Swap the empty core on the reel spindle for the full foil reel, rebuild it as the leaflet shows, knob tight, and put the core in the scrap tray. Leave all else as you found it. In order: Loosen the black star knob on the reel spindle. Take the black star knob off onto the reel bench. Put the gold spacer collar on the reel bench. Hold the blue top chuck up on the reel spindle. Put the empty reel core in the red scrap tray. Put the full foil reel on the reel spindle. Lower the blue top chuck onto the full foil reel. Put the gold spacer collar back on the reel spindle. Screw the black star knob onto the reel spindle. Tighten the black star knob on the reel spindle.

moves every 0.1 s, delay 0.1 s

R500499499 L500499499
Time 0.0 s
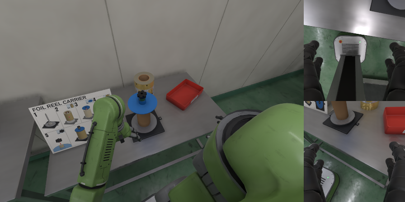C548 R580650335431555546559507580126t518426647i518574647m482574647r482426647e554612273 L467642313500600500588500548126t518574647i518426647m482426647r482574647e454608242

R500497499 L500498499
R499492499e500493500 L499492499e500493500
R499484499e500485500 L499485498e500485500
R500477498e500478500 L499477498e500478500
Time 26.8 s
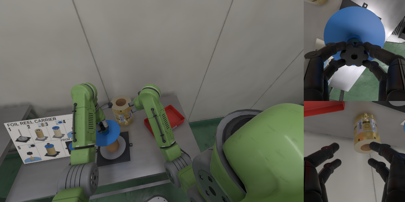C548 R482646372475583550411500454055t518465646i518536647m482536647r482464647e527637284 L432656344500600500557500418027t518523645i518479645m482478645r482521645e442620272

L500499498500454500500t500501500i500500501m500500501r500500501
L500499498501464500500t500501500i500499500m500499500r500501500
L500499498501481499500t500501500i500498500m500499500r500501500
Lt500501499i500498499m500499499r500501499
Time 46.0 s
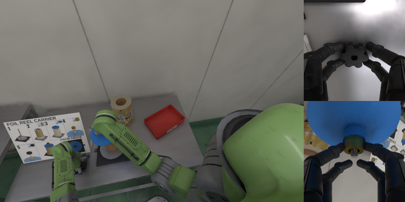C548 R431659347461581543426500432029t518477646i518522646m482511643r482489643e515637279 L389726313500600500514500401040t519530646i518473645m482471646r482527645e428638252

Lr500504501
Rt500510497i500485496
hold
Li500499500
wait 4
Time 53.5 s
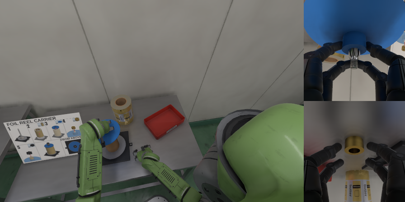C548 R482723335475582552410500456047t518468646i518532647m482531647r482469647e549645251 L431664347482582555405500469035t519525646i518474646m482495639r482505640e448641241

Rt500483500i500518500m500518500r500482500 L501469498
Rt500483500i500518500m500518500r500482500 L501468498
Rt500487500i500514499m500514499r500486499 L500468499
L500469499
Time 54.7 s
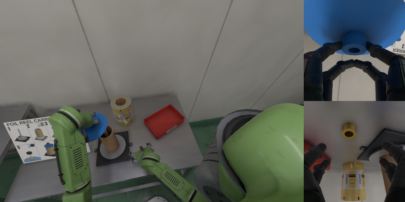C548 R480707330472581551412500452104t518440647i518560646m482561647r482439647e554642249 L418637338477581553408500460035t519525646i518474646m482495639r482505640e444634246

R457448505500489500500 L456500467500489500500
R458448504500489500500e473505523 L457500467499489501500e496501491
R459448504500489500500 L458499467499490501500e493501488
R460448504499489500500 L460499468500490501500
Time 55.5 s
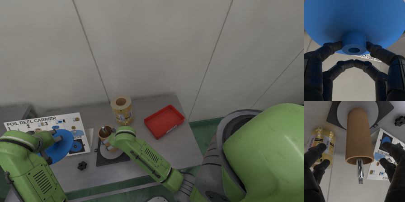C548 R448669334459581541430500429104t518440647i518560646m482561647r482440647e533642267 L386637314464581546422501437034t519525646i518474646m482495639r482505640e439636235

R478520517
R485523514 Lt499468486i501545476m500521488
R490520510t500506500i500496500m500498500r500502500
R493517508t500511500i500490500m500492500r500508500
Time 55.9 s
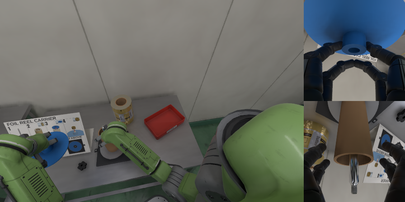C548 R436674341458582539433500426104t518440647i518560646m482561647r482440647e524641273 L382637311462581544424500434034t519525646i518474646m482495640r482505640e439636234

R494514506t500513500i500487500m500488500r500512500
R497509503t500508500i500487500m500488500r500512500
R499503501i500494500m500489500r500511500
R501500500t500490500i500495500m500495500r500505500
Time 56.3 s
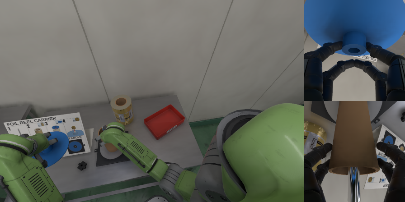C548 R433680344457582539433500426079t518452647i518547646m482550647r482450647e522642275 L382637311462581544424500434034t518525646i518474646m482495640r482505640e439636235

Rt500494500i500497500m500499500r500502500
Rt500499500i500491500m500493500r500508500
Rt500508500i500486499m500487499r500514499
Rt500509500i500485499m500486499r500516499
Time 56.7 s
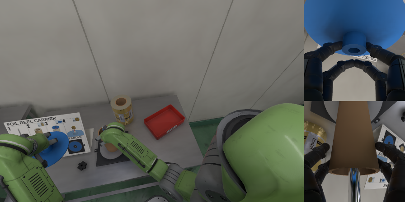C548 R433681344457582539433500426082t518447647i518545646m482547647r482451647e522642275 L382637311462581544424500434034t518525646i518474646m482495640r482505640e439636235

Rm500487499
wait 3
L502498499
R502499500 L503498500
R503499500
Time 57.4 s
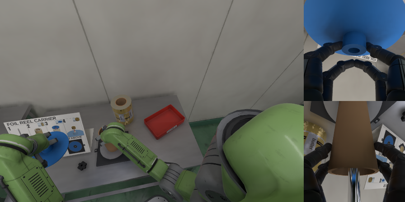C548 R433681344457582539433500426075t518452647i518543646m482544646r482452646e522642275 L382637311462581544425500434034t518525646i518474646m482495640r482505640e439636235

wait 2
Ri500487499
R501498500
R501489500
R501479500
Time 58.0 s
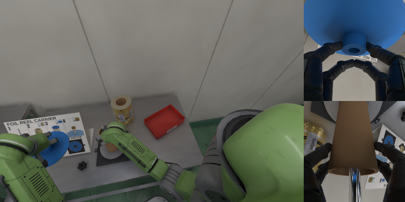C548 R433680344457582539433500426075t518452647i518543646m482544646r482452646e522642275 L382637311462581544424500434034t518525646i518474646m482495640r482505640e439636235

R501469499
R501464498e493498505 Lt501468486i499545475m500521487e499499501
R501455499 Li499545475
R500447500 Li499545475
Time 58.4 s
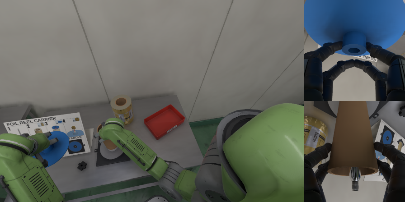C548 R434670344457581539433500426074t518452647i518542646m482544646r482452646e521640276 L382637311462581544424500434034t518525646i518474646m482495640r482505640e439636234

R500442500 Li499545475
R500440499 Li499545475
R500440499 Li499545475
R500440499 Li499545475
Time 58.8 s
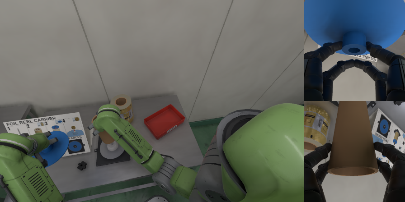C548 R434647344457581539433500426074t518452647i518542646m482544646r482452646e515635280 L382637311462581544424500434034t519525646i518474646m482495640r482505640e439636235

R501440499 Li499545475
R501439500 Li499545475
R502440500e479468517 Li499545475
R506443502500501500500e481469516
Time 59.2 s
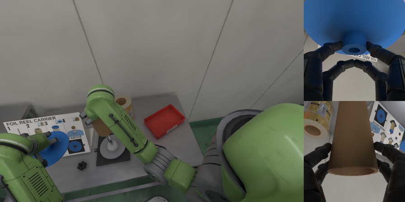C548 R433624344457581539433500426074t518452647i518542646m482544646r482452646e507624286 L382637311462581544424500434034t519525646i518474646m482495640r482505640e439636234

R521460511500505500500 Le499500502
R537480520500509500500
R548498525500511500500
R550506526500512500500
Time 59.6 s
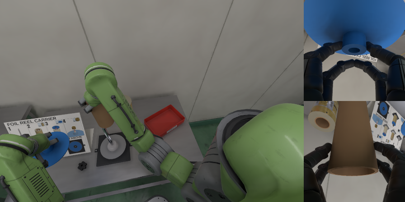C548 R441608348460581542428500431074t518452647i518542646m482544646r482452646e505616291 L382638311462581544424500434034t519525646i518474646m482495640r482505640e439637235

R550515526500513500500
R548520525500513500500
R545525523500513500500
R543528522500513499500
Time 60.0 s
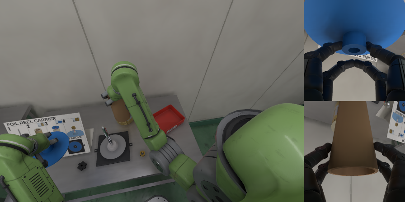C548 R461613359467581548417499444074t518452647i518542646m482544646r482452646e514621291 L382637311462581544424500434034t519525646i518474646m482495640r482505640e438636234

R542530522500513499500
R542532522501513500500
R541533521501512500500
R541533521501512499500
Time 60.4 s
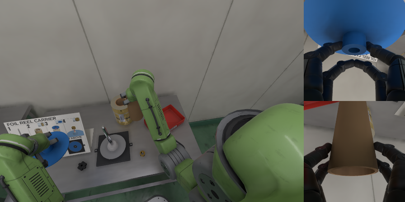C548 R476624368475582552409500458074t518452647i518542646m482544646r482452646e522629289 L382637311462581544424500434034t519525646i518474646m482495640r482505640e439636234

R540534521500513499500
R540535521500513500500
R540534521501513500500
R540533521501512500500
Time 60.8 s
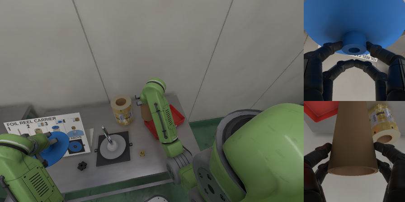C548 R495641379486582556403500476074t518452647i518542646m482544646r482452646e528635286 L382637311462581544424500434034t519525646i518474646m482495640r482505640e439636234

R540533520501512499500
R540534521501513499500
R538533521501513500500
R536530519501511500500
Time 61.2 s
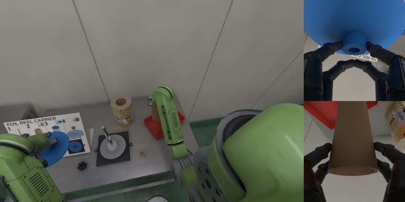C548 R510653386495582557400500491074t518452647i518542646m482544646r482452646e532638285 L382637311462581544424500434034t519525646i518474646m482495640r482505640e438636234

R529524515501509500500
R521517510501507500500
R510508505
R503501501
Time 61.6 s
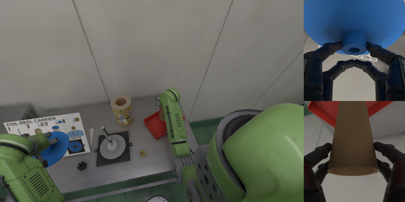C548 R523665394503582558400500506074t518452647i518542646m482544646r482452646e533640286 L382637311462581544424500434034t519525646i518474646m482495640r482505640e438636234

hold
hold
hold
hold
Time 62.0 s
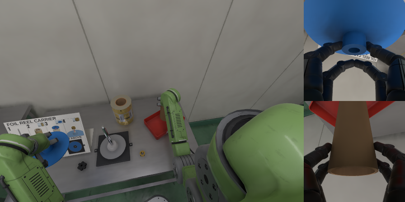C548 R525667395505581558400500508074t518452647i518542646m482544646r482452646e534640286 L382637311462581544424500434034t519525646i518474646m482495640r482505640e438636234

R499499498
hold
R499498498
hold
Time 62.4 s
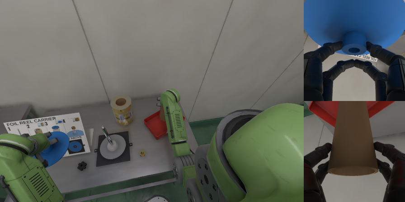C548 R525667395505581558400500508074t518452647i518542646m482544646r482452646e534640286 L382637311462581544424500434034t519525646i518474646m482495640r482505640e438636234

R500498499
R500500499
R501510499
R501521499
R501531499
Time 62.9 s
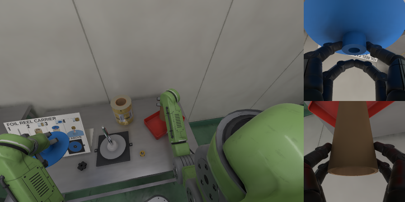C548 R524668395504581558400500508074t518452647i518542646m482544646r482452646e534640286 L382637311462581544424500434034t519525646i518474646m482495640r482505640e438636234

R500534498
R500530498
R500522498
R500514499
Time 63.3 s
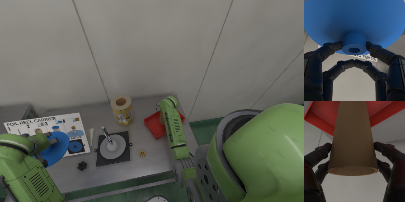C548 R525681395505581558400500508074t518452647i518542646m482544646r482452646e534642283 L382637311462581544424500434034t519525646i518474646m482495640r482505640e438636234

R501512498t500503501i500491500m500491500r500512500
R501506499t500501500i500497500m500497500r500504500
R500502498t500499500i500501500m500501500r500499500
Ri500501500m500501500r500499500
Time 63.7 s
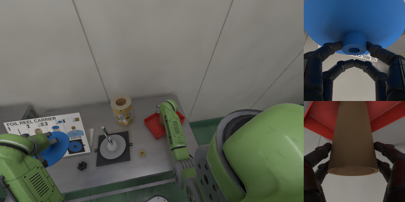C548 R525686395505581558400500508075t518452647i518543646m482544647r482451647e534643282 L382637311462581544424500434034t519525646i518474646m482495640r482505640e438636234

Rt500498500i500502500m500502500r500499500
Rt500497500i500502500m500502500r500498500
R501500499t500495500i500507500m500507500r500496500
Rt500498500i500508500m500507500r500495500
